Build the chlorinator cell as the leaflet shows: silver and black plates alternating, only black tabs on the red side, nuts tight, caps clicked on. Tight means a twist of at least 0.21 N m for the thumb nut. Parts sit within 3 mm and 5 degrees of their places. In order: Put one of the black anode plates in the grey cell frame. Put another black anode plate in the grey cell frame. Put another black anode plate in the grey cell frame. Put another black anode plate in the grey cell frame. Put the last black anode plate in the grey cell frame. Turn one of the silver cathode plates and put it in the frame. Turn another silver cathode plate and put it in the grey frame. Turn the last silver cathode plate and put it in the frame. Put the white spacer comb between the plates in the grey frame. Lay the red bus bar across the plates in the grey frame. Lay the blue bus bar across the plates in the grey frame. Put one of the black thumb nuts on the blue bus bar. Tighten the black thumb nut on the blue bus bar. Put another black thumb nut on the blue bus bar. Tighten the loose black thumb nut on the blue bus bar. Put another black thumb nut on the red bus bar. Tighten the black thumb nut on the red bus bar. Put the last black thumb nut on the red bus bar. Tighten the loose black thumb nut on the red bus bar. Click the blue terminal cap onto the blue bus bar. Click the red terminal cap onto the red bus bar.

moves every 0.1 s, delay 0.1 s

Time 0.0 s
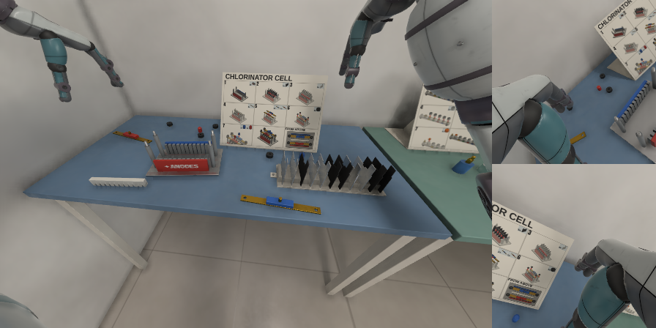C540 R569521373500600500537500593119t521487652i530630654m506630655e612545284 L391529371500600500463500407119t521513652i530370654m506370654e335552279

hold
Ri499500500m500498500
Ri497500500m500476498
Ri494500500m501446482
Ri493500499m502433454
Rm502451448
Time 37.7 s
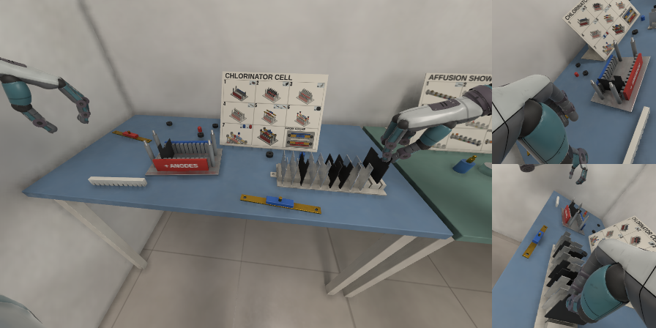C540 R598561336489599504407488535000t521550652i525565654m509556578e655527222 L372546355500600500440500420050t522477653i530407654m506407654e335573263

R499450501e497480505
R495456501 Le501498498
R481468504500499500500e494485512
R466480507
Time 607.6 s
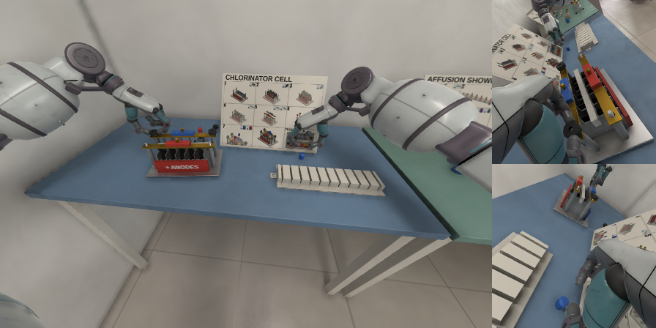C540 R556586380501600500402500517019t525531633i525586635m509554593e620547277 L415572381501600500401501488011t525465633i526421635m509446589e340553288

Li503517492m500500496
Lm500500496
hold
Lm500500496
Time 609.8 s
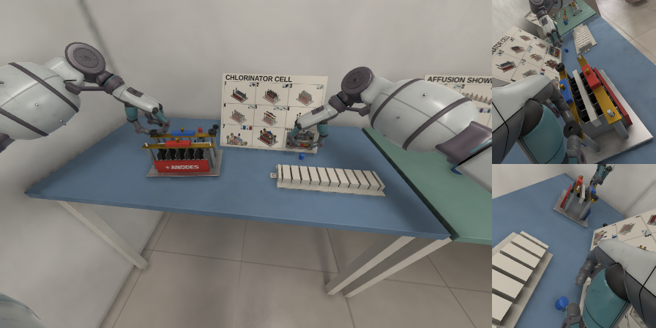C540 R556586380501600500402500517019t525531633i525586635m509554593e620547277 L415572381501600500400501491011t525464633i526421635m509445579e341554289

L500500499499505500500
hold
L500500499500503500500
hold
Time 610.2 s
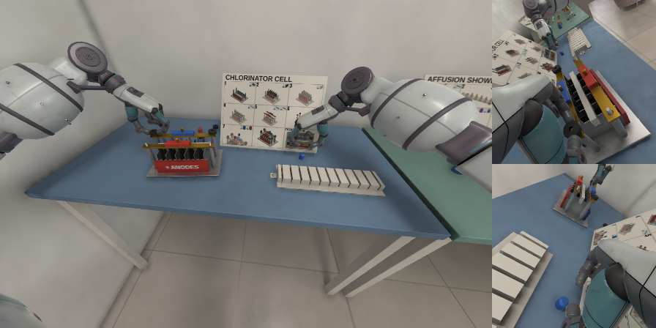C540 R556586380501600500402501517019t525531633i525586635m509554593e620547277 L415572381501600499400501496011t525464633i526421635m509445579e343556291

L500500499500502500500
L500500499500502500500
hold
L500500499500502500500
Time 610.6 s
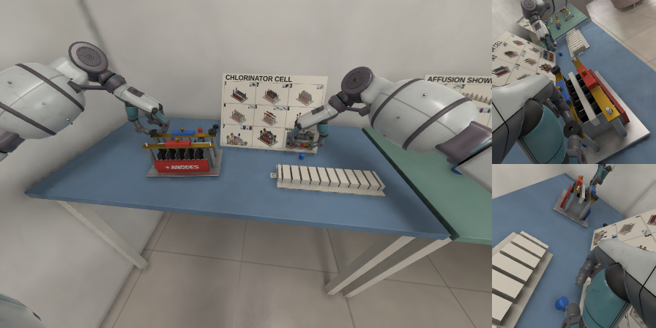C540 R556586380501600500402500517019t525531633i525586635m509554593e620547277 L415572381501600500400501498011t526464633i526421635m509445579e343557292

L500500499500503500500
hold
L500500500500500500500
hold
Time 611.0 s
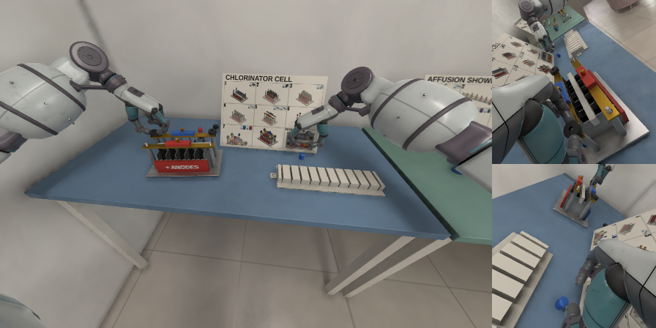C540 R556586380501600500402500517019t525531633i525586635m509554593e620547277 L415572381501600500400501500011t526464633i526421635m509445579e344557292

hold
hold
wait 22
L500500499500502500500
L500500499500503500500
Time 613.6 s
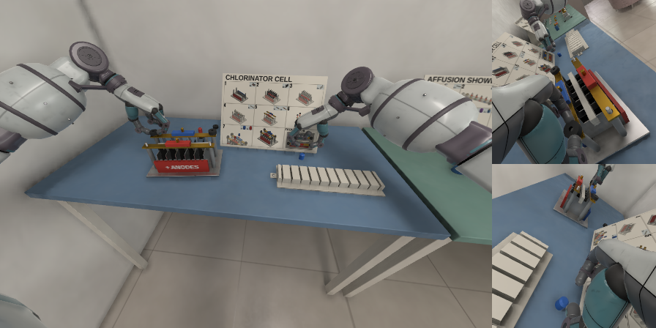C540 R556586380501600500402500517019t525531633i525586635m509554593e620547277 L415572381501600500400501499011t526464633i526421635m509445579e344557292

L500500500500504500500
L500500500500505500500
L500500499500505500500
L500500499500504500500
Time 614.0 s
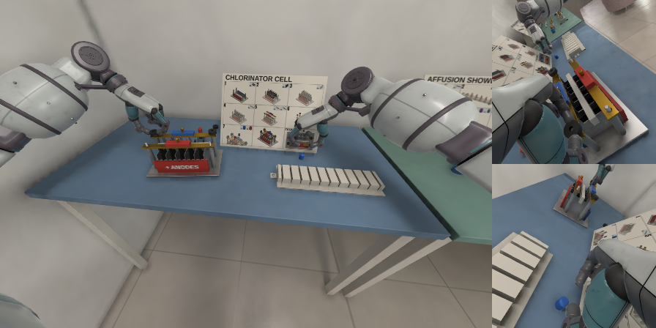C540 R556586380501600500402500517019t525531633i525586635m509554593e620547277 L415572381501600500400501504011t527464633i526421635m509445579e345558294

L500500499500503500500
L500500500500500500500
hold
hold
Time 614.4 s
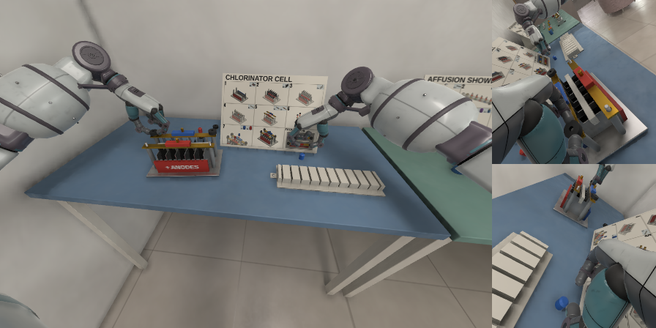C540 R556586380501600500402500517019t525531633i525586635m509554593e620547277 L416572381501600499400501505011t527464633i526422635m509445579e346559294

hold
hold
Lt497485494i503517491m500499499
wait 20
Lt498491497i502510496
Lt500499500i500501500
Lt500501500i500499500
hold
Lt499501499i500500499
Lt499501500i500500499
Lt500505500i500496499
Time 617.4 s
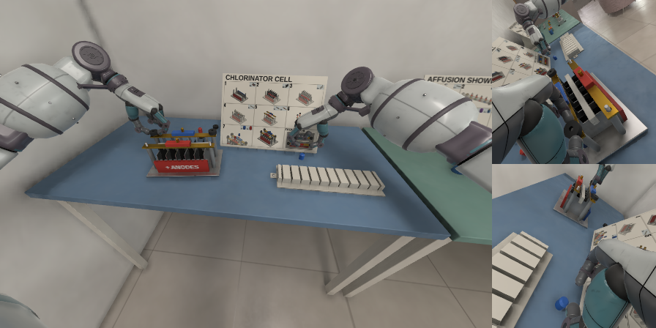C540 R556586380501600500402500517019t525531633i525586635m509554593e620547277 L416572381501600500400501505014t527466633i526419636m509444578e346559294

Lt498508500i499491499m500501506
Li499491500m500502509
Lt498502500i499496500m500501510
Lt499498500m500500507
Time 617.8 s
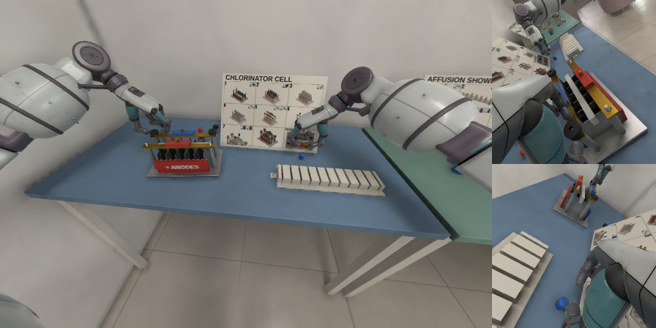C540 R556586380501600500402500517019t525531633i525586635m509554593e620547277 L416572381501600500400501506026t525474633i525411635m509446585e346559294

Lm500500505
L500496500m500500504
L500489500
L501481502500499500500
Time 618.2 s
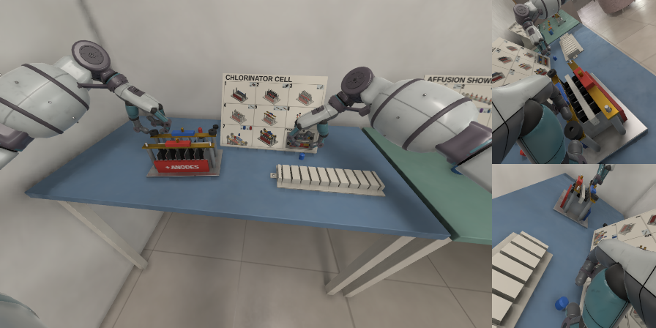C540 R556586380501600500402500517019t525531633i525586635m509554593e620547277 L416571381501600500400501506023t525472633i525411635m509446592e346559294

L504474507500496500500
L508474514500492500500
L514483523500488500500
L517494528500485500500
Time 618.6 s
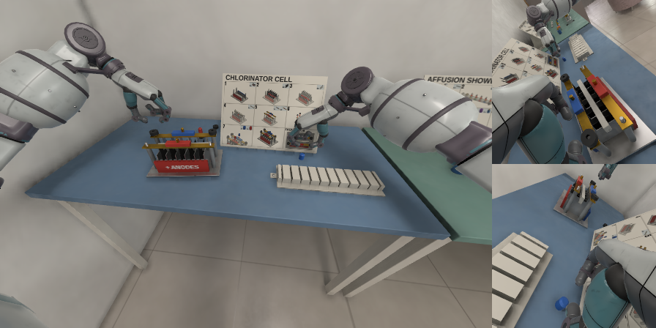C540 R556586380501600500402501517019t525531633i525586635m509554593e620547277 L418561385501600499400501498023t525472633i525411635m509446593e349558299

L518499530500483500500
L517500530501483501500
L517499530501483501500
L518501531502483500500
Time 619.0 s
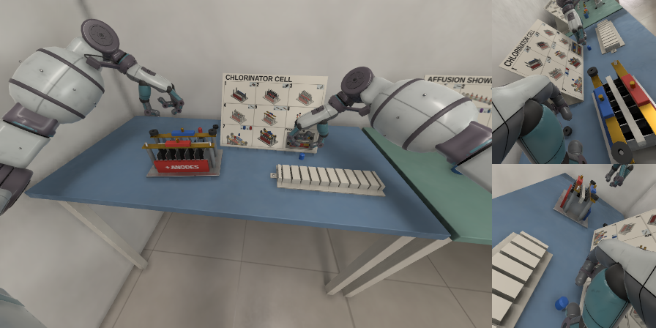C540 R556586380501600500402501517019t525531633i525586635m509554593e620547277 L425560397500600499403500475023t525472633i525411635m509446593e356560307

L519503530502483500500
L521508529501484500500
L522513527501484500500
L524520524501484500500
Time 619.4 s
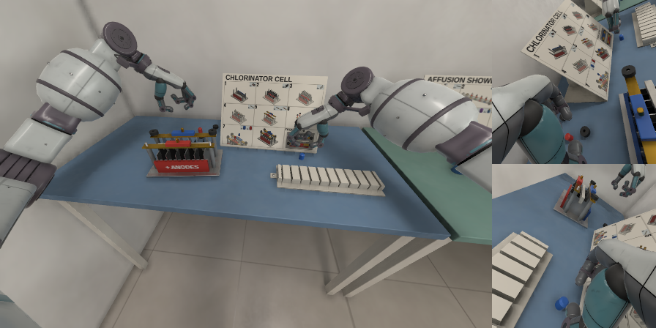C540 R556586380501600500402501517019t525531633i525586635m509554593e620547277 L433562409500600499412500453023t525472633i525411635m509446593e364562314

L525522523502484500500
L523525520502486500500
L518530516501489500500e506511501
L511535511501492500500
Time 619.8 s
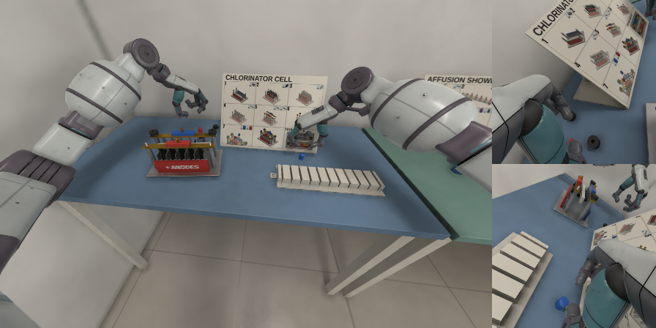C540 R556586380501600500402501517019t525531633i525586635m509554593e620547277 L443571418500600499423500436023t525472633i525411635m509446593e370567318

L505538505
L501536501
L500529499
L500519499
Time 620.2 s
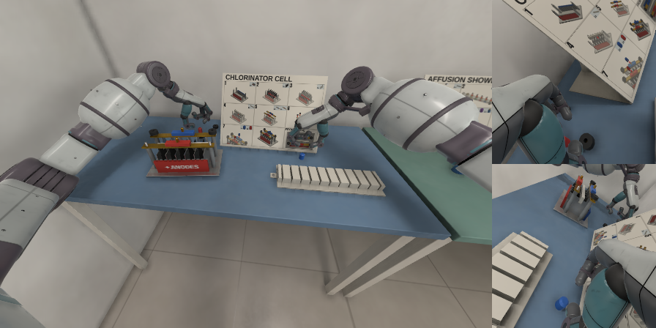C540 R556586380501600500402500517019t525531633i525586635m509554593e620547277 L445585420500600500427500432023t525472633i525411635m509446593e370571316

L500510499
hold
hold
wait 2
Le497494500
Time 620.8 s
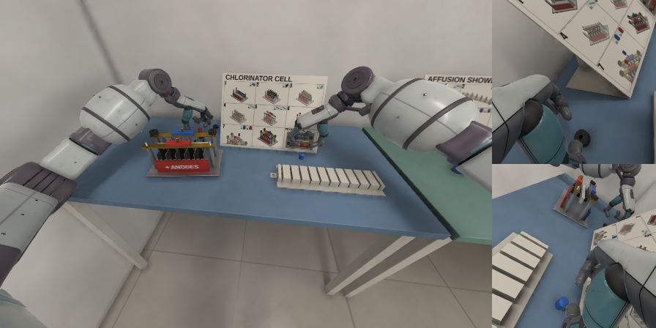C540 R556586380501600500402500517019t525531633i525586635m509554593e620547277 L445589420500600500427500432023t525472633i525411635m509446593e369573314

Le492485499
L500499500e488477499
Le487475499
Le487476498
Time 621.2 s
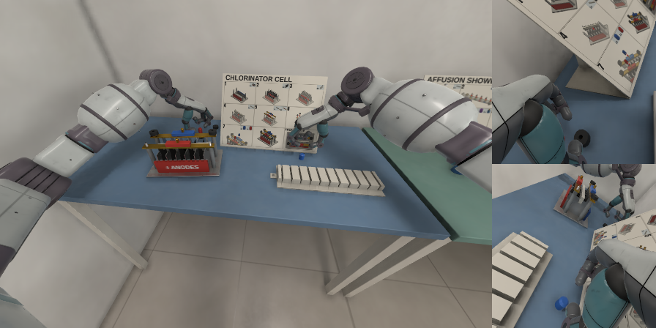C540 R556586380501600500402500517019t525531633i525586635m509554593e620547277 L445589420500600500427500432023t525472633i525411635m509446593e366569314

Le489477498
Le490478498
Le491478499
Le493480499
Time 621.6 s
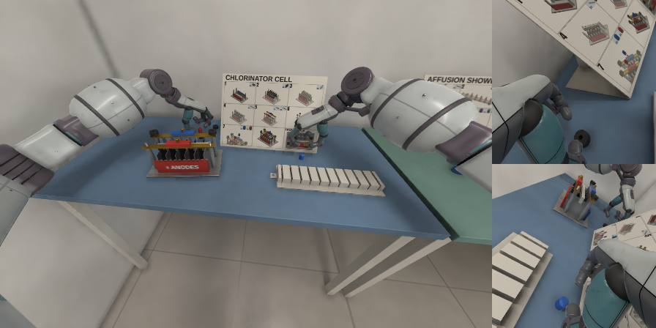C540 R556586380501600500402500517019t525531633i525586635m509554593e620547277 L445589420500600500427500432023t525472633i525411635m509446593e362559313

Le494480499
Le495481499
Le495482499
Le496482499
